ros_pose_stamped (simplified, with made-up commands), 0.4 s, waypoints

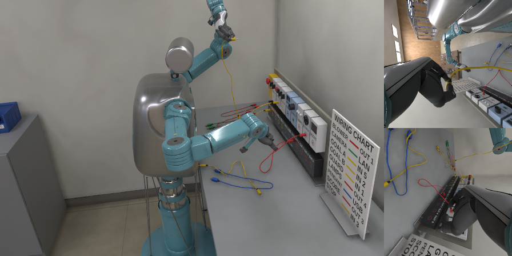R 441 -333 229, 67 1 -74, -1 100 0, 12, tips 18 28 106, 17 66 107, 7 43 74. L 356 45 574, 58 -33 -74, 49 87 -1, 2, tips 18 -35 106, 18 -58 108, 6 -45 62. Base. Camera 82 -1510 921, 3 90 -44, 99 -8 -9
right_pose: {position: {x: 0.4413, y: -0.3330, z: 0.2293}, orientation: {x: -0.005, y: 0.934, z: 0.001, w: 0.357}}
right_gripper: {position: 0.0117}
right_thumb: {thumb_x: 0.0175, thumb_y: 0.0280, thumb_z: 0.1064}
right_index: {index_x: 0.0174, index_y: 0.0661, index_z: 0.1072}
right_middle: {middle_x: 0.0065, middle_y: 0.0434, middle_z: 0.0740}
left_pose: {position: {x: 0.3559, y: 0.0452, z: 0.5740}, orientation: {x: 0.236, y: 0.903, z: -0.095, w: 0.347}}
left_gripper: {position: 0.0021}
left_thumb: {thumb_x: 0.0177, thumb_y: -0.0345, thumb_z: 0.1064}
left_index: {index_x: 0.0183, index_y: -0.0580, index_z: 0.1079}
left_middle: {middle_x: 0.0062, middle_y: -0.0453, middle_z: 0.0621}
base: {forward: 0.0000, left: 0.0000, turn_left: 0.000}

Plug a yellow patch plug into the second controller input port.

right_pose: {position: {x: 0.4421, y: -0.3346, z: 0.2283}, orientation: {x: -0.005, y: 0.934, z: 0.003, w: 0.357}}
right_gripper: {position: 0.0115}
right_thumb: {thumb_x: 0.0174, thumb_y: 0.0280, thumb_z: 0.1064}
right_index: {index_x: 0.0174, index_y: 0.0659, index_z: 0.1071}
right_middle: {middle_x: 0.0057, middle_y: 0.0440, middle_z: 0.0741}
left_pose: {position: {x: 0.3569, y: 0.0428, z: 0.5737}, orientation: {x: 0.236, y: 0.903, z: -0.094, w: 0.346}}
left_gripper: {position: 0.0000}
left_thumb: {thumb_x: 0.0180, thumb_y: -0.0420, thumb_z: 0.1024}
left_index: {index_x: 0.0192, index_y: -0.0503, index_z: 0.1032}
left_middle: {middle_x: 0.0063, middle_y: -0.0445, middle_z: 0.0626}
base: {forward: -0.0002, left: 0.0003, turn_left: 0.000}
